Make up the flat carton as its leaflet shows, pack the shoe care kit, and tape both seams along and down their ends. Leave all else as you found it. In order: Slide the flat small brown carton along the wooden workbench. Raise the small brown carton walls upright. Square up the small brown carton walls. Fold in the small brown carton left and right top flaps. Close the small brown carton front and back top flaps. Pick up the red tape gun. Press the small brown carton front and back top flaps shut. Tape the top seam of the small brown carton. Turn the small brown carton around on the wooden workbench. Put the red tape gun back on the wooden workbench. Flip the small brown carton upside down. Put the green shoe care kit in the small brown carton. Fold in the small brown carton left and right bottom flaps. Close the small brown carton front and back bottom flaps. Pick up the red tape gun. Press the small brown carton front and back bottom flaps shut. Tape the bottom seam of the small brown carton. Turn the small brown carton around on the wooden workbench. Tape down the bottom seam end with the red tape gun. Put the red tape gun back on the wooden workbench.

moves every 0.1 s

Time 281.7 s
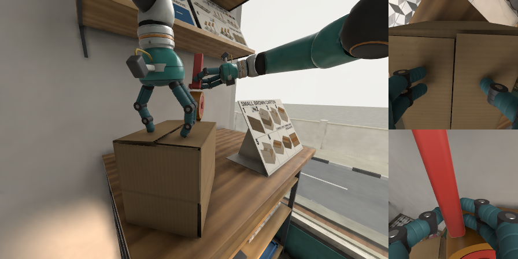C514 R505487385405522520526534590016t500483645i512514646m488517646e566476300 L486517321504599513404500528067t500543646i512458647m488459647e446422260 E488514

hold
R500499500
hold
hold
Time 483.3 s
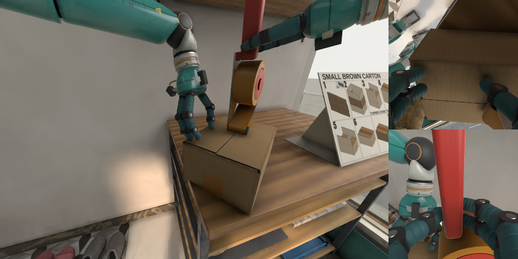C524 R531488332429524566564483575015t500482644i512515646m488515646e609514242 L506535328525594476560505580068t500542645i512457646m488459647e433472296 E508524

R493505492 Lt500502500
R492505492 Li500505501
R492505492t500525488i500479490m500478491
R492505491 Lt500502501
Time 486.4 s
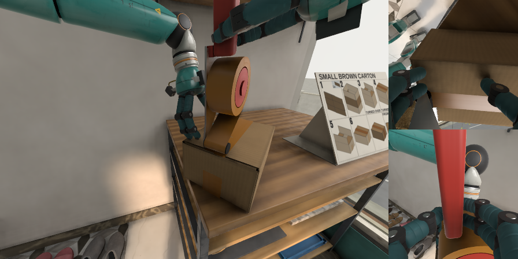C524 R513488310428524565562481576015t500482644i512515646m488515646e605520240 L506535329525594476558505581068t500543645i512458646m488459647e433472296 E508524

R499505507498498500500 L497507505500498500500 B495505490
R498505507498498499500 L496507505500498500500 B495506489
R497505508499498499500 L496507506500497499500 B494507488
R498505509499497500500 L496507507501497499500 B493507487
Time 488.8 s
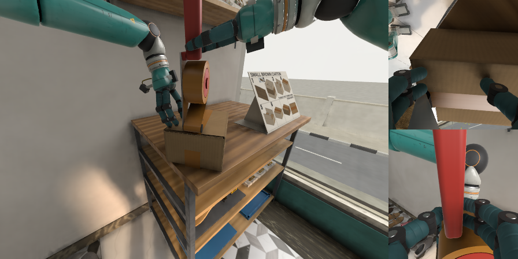C524 R501488335410524536533482593015t500482644i512515646m488515646e591509260 L487535350531594487527505596067t500543646i512460646m488459647e428473296 E508524

R492505511499495499500 L491507507500496500500t500499499 B489512478
R492505511499495500500 L492507507500496500500 B490512479
R493505510500496500500 L492507506500496500500i500502501 B490511479
R493505510500496499500 L492507506500496499500t500501500i500501501 B490511480
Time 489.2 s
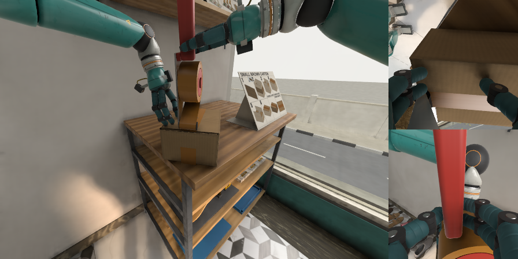C524 R497488339408524530526482595015t500482644i512515646m488515646e585507264 L483535353532594488522505597066t500542645i512460646m488459647e427473296 E508524

R494505509499496499500 L492507506500496499500 B490510481
R493505509499496499500 L493507506500496499500i500500501 B491510482
R494505508499497499500 L493507505501496500500 B492509483
R494505508499497500500 L494507505501496500500i500499501 B492509483
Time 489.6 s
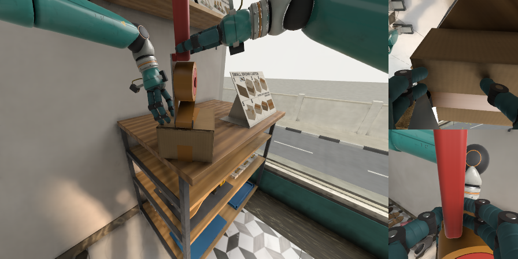C524 R495488342407525526522482596015t500482644i512515646m488515646e580504266 L479535355533594489517505598066t500543645i512460646m488459647e426473296 E508524

R495505507499497500500 L494507505500496500500i500499501 B492508485
R495505507499497499500 L495507504500496499500i500499501 B493507486
R495505506500497499500 L496507503i500498501 B494507487
R496505506500498499500 L496507503500497500500t500500501 B494507488
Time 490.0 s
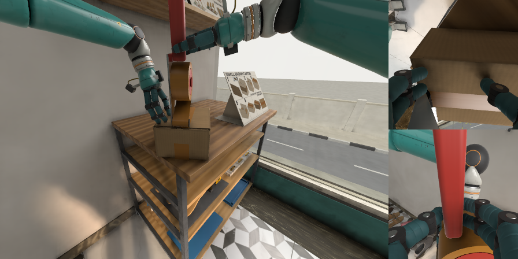C524 R492488345405524521517482597015t500482644i512515646m488515646e576502270 L476535357533594491512505599067t500543645i512460646m488459647e425473295 E508524

R497505505499498499500 L497507503i500497501 B495506490
R497505504 L497507502500498500500 B496504492
R498505504499499500500 L498507502500498500500i500497501 B496503493
R498505504499499500500 L499507501500498500500t500501500 B497503494
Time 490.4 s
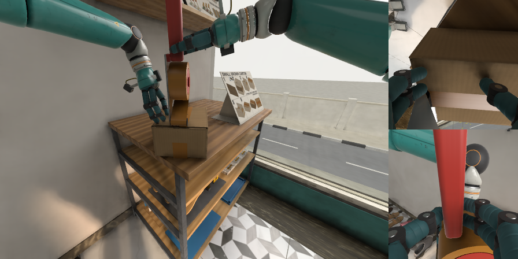C524 R490488346405524519515482597015t500482644i512515646m488515646e573500271 L474535359533594492509505599066t500542646i512459646m488459647e424473295 E508524

L499507500i500497501 B498503495
R499505502500499499500 B498502497
Li500496501
L501507500
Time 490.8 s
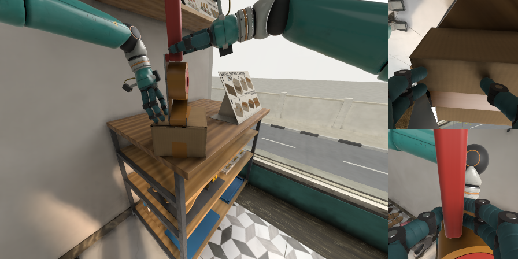C524 R490488347405524518514481597015t500482644i512515646m488515646e572500272 L474535359534594493508505600067t500543646i512460646m488459647e424473295 E508524

Li500495501
hold
Li500495501
Li500494501
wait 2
R500502501500500500500 L499505501
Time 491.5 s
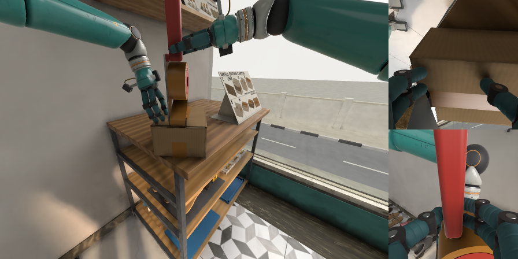C524 R490488347405524518514481597015t500482644i512515646m488515646e572500271 L474535359534594492509505600067t500543646i512459646m488459647e424473295 E508524

R500503500501500500500 L498509501t500501500i500493501
R500503492505500500500 L498510500
R500503484508500499500
R499504480510500499500
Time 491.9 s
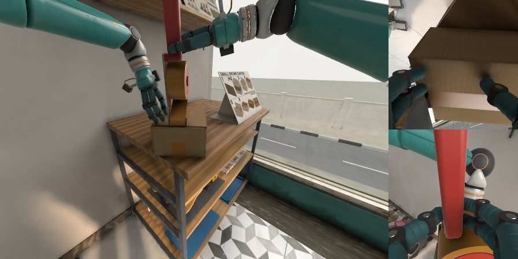C524 R490488342405523520514473595015t500482644i512515646m488515646e575503269 L473535359534594492509505600067t500543646i512458646m488459647e424473295 E508524

R499504479511499500500
R499505479511499500500
R500505480511500500500
R500506481511500500500
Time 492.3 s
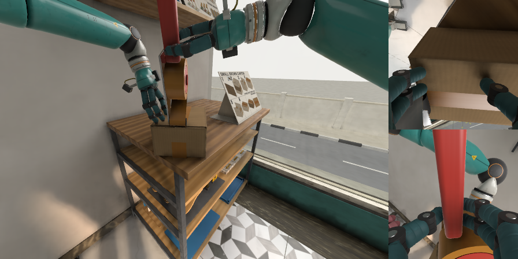C524 R489490333405519524513457589015t500482644i512515646m488515646e580511264 L473535359534594492509505600067t500543645i512458646m488459647e424473295 E508524

R500507482511499499500 Lt500502500
R499508482511499499500
R499508483511499500500
R499508482511499500500
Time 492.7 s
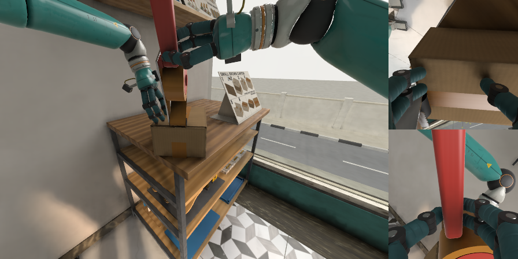C524 R489492325405516526512442581015t500482644i512515646m488515646e583518258 L473535359534594492509505600068t500543645i512458646m488459647e424473295 E508524

R500508482511499499500
R500507482510500500500
R499507482511500500500
R499510482512499500500
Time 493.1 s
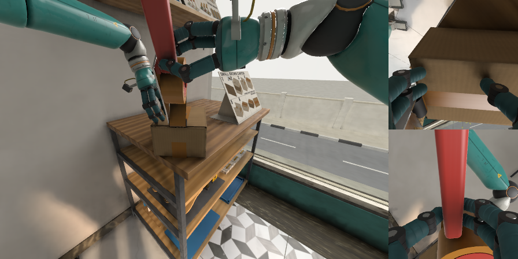C524 R489496317405513528511429570015t500482644i512515646m488514646e586524251 L473535359534594492509505600068t500543645i512458646m488459647e424473295 E508524

R499514483512499500500
R500517484513500500500
R500518485514500500500
R500517485514499500500
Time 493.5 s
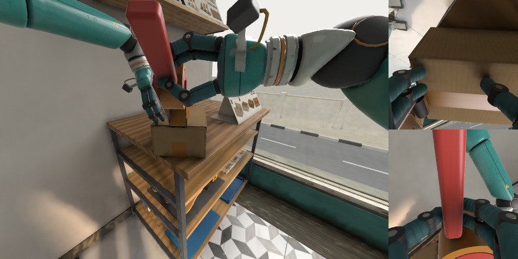C524 R489503309405507530511416554015t500482644i512515646m488514646e587532242 L473535359534594492509505600068t500543645i512458646m488459647e424473295 E508524

R499516483513499500500
R498517482513499500500
R498517482513500500500
R499517483513500499500
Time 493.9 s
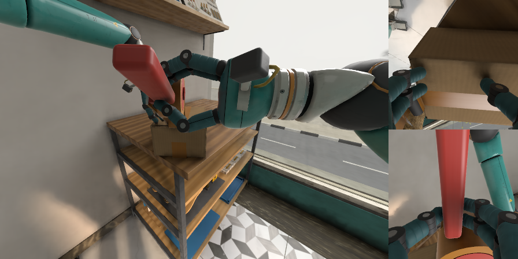C524 R488510301405502530510407537015t500482645i512515646m488514646e587539232 L473535359534594492509505600068t500543645i512458646m488459647e424473295 E508524

R500517484513500499500
R500518488513499500500
R499519493513499500500
R499520496514500500500
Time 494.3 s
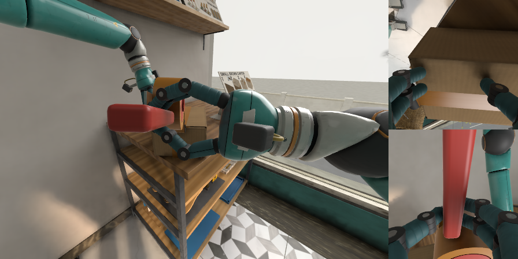C524 R488518296404497529509402519015t500482645i512515646m488513646e586544223 L473535359534594492509505600068t500543645i512458646m488459647e424473295 E508524

R500521496514500500500
R501521497513500500500
R501521497513500500500 Li500493501
R500521497514500499500
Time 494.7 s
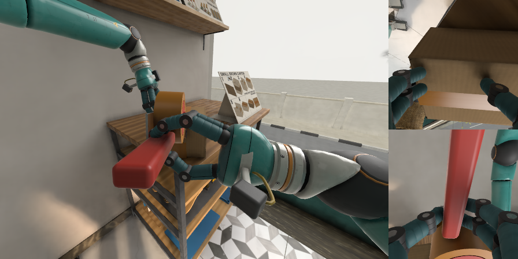C524 R489527294404492528509400501016t500482645i512516646m488513646e581548215 L473535359534594492509505600068t500543645i512458646m488459647e424473295 E508524

R500521497514501499500
R500520498514501500500
R501521498514500500500
R500521499513500499500
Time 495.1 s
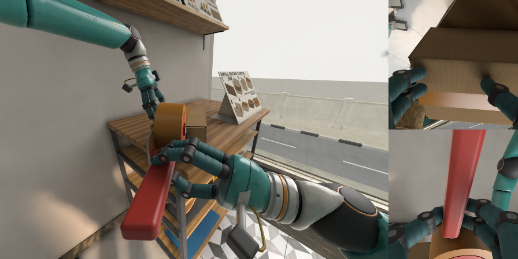C524 R489536292404487526508402483016t500482645i512516646m488513646e576551209 L473535359534594492508505600068t500544645i512458646m488459647e424473295 E508524

R499519499513500499500 Lt500501501
R500511500509500500500
hold
Lt500501500
hold
R499500502502500499500 L498510499
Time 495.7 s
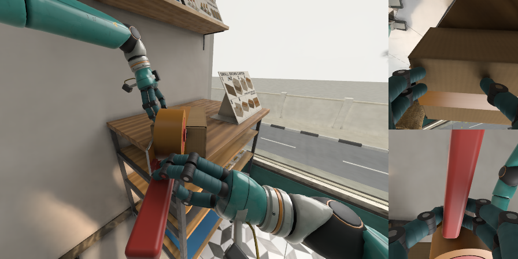C524 R489540291404485525508404475016t500482645i512516646m488513646e572553207 L473535359534594493508505600068t500543646i512458647m488459647e424473295 E508524

R499502502
R500504503503499498500
R500506504504498498500
R500506505
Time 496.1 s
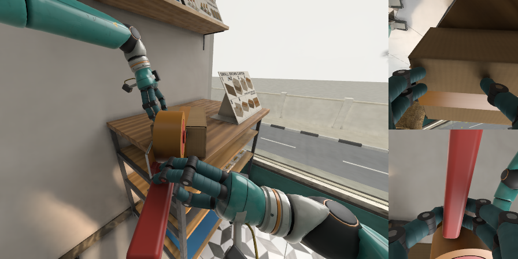C524 R488542291404487523507404473016t500482645i512516646m488513646e572552208 L473535359534594493508505600068t500543646i512458647m488459647e424473295 E508524

R500507505503500499500
R500508504
R500508503
R500509503
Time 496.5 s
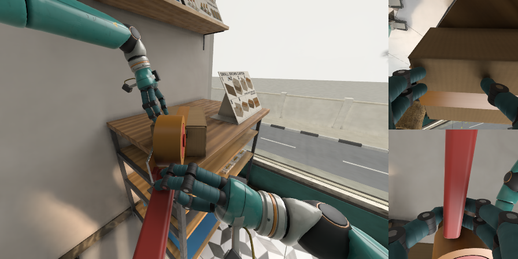C524 R489546292404487523506405470016t500482645i512516646m488513646e571553208 L473535359534594493508505600068t500544646i512458647m488459647e424473295 E508524

R500509503 Lt500499500
R500508503
R500508503
R500508504501499500500
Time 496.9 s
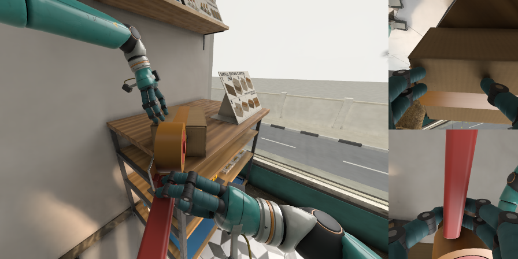C524 R489550292404487523506405470016t500482645i512516646m488513646e569553208 L473535359534594493508505600068t500544646i512458647m488459647e424473295 E508524

R500508504
R501508503
R500508502
R500507502 Li500494502
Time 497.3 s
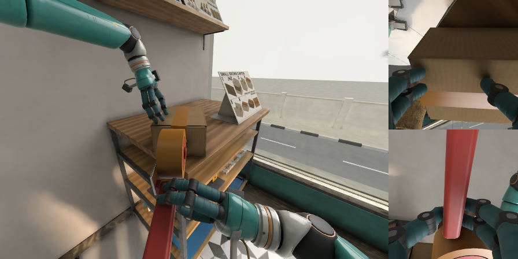C524 R489554292403487522506405470016t500482645i512516646m488513646e568553208 L473535359534594493508505600068t500543646i512458646m488459647e424473295 E508524

hold
hold
hold
R499501503 Li500493501
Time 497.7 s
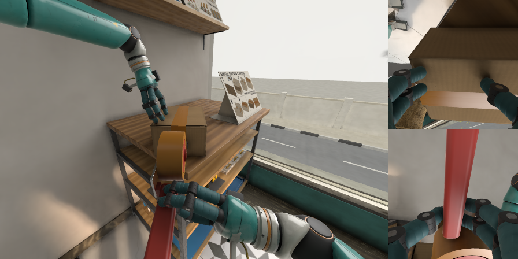C524 R489555292403487523506405470016t500482645i512516646m488513646e568553208 L473535359534594492508505600068t500543646i512458647m488459647e425473295 E508524

R500501504500500500500e503499505
R500489504493499500500
R501476502487499500500
R500469500484499500500
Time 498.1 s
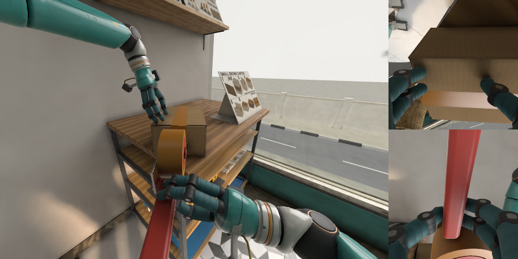C524 R489551292403489523506402480016t500482645i512516646m488513646e572552209 L473535359534594492508505600068t500543646i512458647m488459647e425473295 E508524

R500468500483498500500 Li500493500
R499470504484498501500
R499473509484499501500
R500475512484500500500
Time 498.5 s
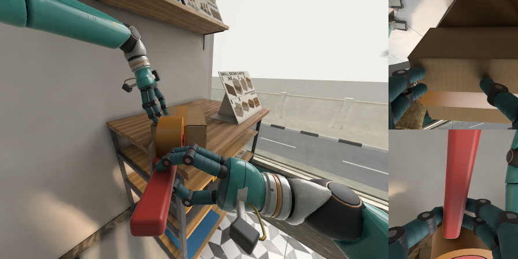C524 R489539294403494524507400506016t500482645i512516646m488513646e579549214 L473535359534594493508505600068t500543645i512458646m488459647e424473295 E508524

R500475512485500500500
R499475511485500501500
R499474511484500501500e516484524 Li500494501
R499474512484500500500
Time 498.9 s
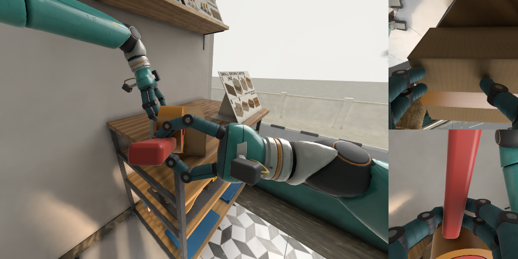C524 R489528299403500525508405531016t500482645i512516646m488513646e586543224 L473535359534594493508505600068t500543645i512457646m488459647e424473295 E508524

R501475513485500500500
R501479511486500501500
R500481511488500501500
R500482510488500500500
